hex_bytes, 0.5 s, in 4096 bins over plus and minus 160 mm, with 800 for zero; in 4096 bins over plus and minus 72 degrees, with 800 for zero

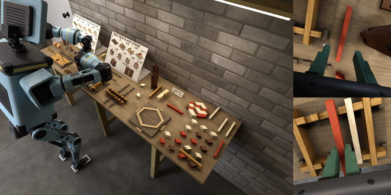R -455 1001 1127, 9 99 10, 75 0 -66, 11. L -517 988 1302, -17 97 -20, -76 0 65, 44. Base. Camera 1076, 0 74 67, 100 0 0

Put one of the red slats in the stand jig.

80480B8D88038007E8FF5800800800800800800990800800800
